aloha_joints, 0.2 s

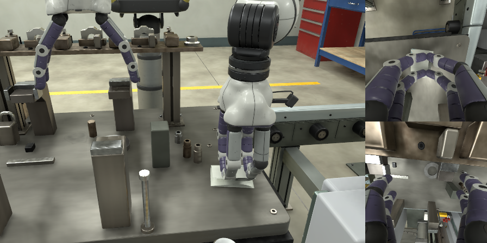R joints 88 33 -80 95 89 -98 -32, 720 -207 332, 0 0 -100, -7 100 0, 202, tips 29 -117 235, 29 116 235, -29 116 235, -29 -116 235. L joints 78 4 -77 37 -107 87 24, 940 142 144, 0 0 -100, 99 -13 0, 0, tips 29 11 231, 29 -10 230, -29 -11 230, -29 10 230. Torso joints 495. Camera 1518 -96 572, -88 15 -44, 17 99 0
[1.358, 0.074, -1.339, 0.640, -1.870, 1.525, 0.422, 0.00, 0.029, 0.011, 0.231, 0.029, -0.010, 0.230, -0.029, -0.011, 0.230, -0.029, 0.010, 0.230, 1.531, 0.574, -1.405, 1.662, 1.545, -1.715, -0.560, 1.00, 0.029, -0.117, 0.235, 0.029, 0.116, 0.235, -0.029, 0.116, 0.235, -0.029, -0.116, 0.235, 0.495]

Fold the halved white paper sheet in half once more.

[1.348, 0.073, -1.344, 0.641, -1.875, 1.510, 0.424, 0.00, 0.029, 0.013, 0.232, 0.029, -0.012, 0.231, -0.029, -0.011, 0.231, -0.029, 0.010, 0.231, 1.530, 0.574, -1.405, 1.663, 1.545, -1.715, -0.560, 1.00, 0.029, -0.117, 0.235, 0.029, 0.116, 0.235, -0.029, 0.116, 0.235, -0.029, -0.116, 0.235, 0.495]
